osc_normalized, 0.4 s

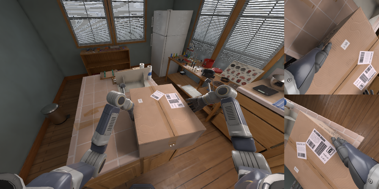R 553 -274 1194, 6 92 -39, 42 -38 -82, 34, tips 56 104 74, 29 148 92, 6 158 95, -16 150 90, -36 129 78. L 524 -10 1189, 24 -88 -42, -24 -47 85, 37, tips 55 -104 74, 21 -151 86, -1 -161 92, -24 -150 89, -43 -125 81. Base. Head 0 41. Camera 118 -4 1672, 75 0 -66, 0 -100 0

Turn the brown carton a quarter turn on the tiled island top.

[-0.133, 0.076, -0.003, 0.002, 0.004, -0.293, 0.65, 0.000, 0.000, 0.000, -0.010, -0.018, 0.017, -0.005, -0.026, 0.025, -0.012, -0.025, 0.018, -0.024, -0.024, 0.020, 0.134, 0.072, 0.001, -0.003, 0.003, -0.288, 0.57, 0.000, 0.000, 0.000, 0.013, 0.033, 0.032, 0.011, 0.035, 0.034, 0.021, 0.013, 0.023, 0.010, 0.005, 0.009, 0.000, 0.000, 0.000, 0.000, 0.000]
